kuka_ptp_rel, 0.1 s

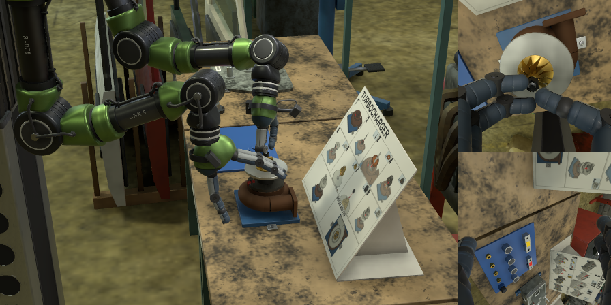R joints 7 -9 120 -10 -110 -14, 484 -294 221, 65 -9 -76, 76 15 63, 126, tips 0 -75 146, 12 74 147, -12 74 147. L joints -21 15 86 35 -93 102, 516 -2 162, 3 8 -100, -22 -97 -9, 2, tips 0 9 127, 12 -14 132, -12 -5 128. Torso joints 839. Base. Camera 491 -1603 1028, -3 88 -48, 100 3 -2

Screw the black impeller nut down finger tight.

L: PTP_REL {A1 0.12, A2 0.05, A3 0.07, A4 0.03, A5 -0.17, A6 -0.02}
L: GRIP(24.5)
L: SET_index({index_x 0.0, index_y 1.3, index_z 0.0})
